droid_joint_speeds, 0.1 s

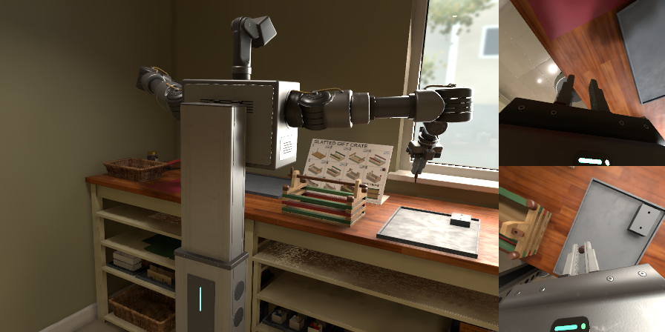R joints 117 80 -116 101 -67 9 -100, 488 -527 231, 34 22 -92, 55 -83 1, 11. L joints 122 62 -129 114 -76 9 2, 438 455 212, 0 0 -100, 71 -71 0, 29. Torso joints 874. Base. Camera -1093 -657 515, 86 47 -19, 48 -88 3

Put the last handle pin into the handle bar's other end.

[-0.08, -0.09, 0.11, 0.41, 0.04, 0.20, -0.27, 1.00, 0.00, 0.01, 0.00, 0.00, 0.00, 0.00, -0.01, 0.74, 0.000, 0.000, 0.000, 0.00]
